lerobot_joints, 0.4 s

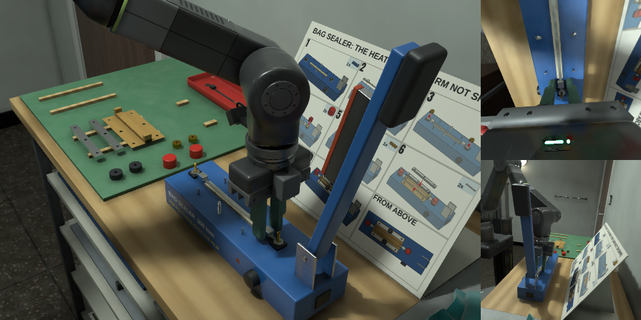R joints -68 53 65 0 62 63, 355 540 75, 1 0 -100, -9 100 0, 22. Torso joints 472. Base. Camera 816 198 571, -70 45 -55, 53 85 1
{"j1.pos": -67.5, "j2.pos": 53.1, "j3.pos": 64.5, "j4.pos": -0.4, "j5.pos": 62.3, "j6.pos": 62.6, "grip.pos": 20, "t1.pos": 472.1, "forward.pos": 0.0, "left.pos": 0.0, "turn_left.pos": 0.0}

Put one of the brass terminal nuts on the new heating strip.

{"j1.pos": -67.5, "j2.pos": 51.6, "j3.pos": 64.5, "j4.pos": -0.6, "j5.pos": 63.3, "j6.pos": 62.6, "grip.pos": 26, "t1.pos": 472.1, "forward.pos": 0.0, "left.pos": 0.0, "turn_left.pos": 0.0}
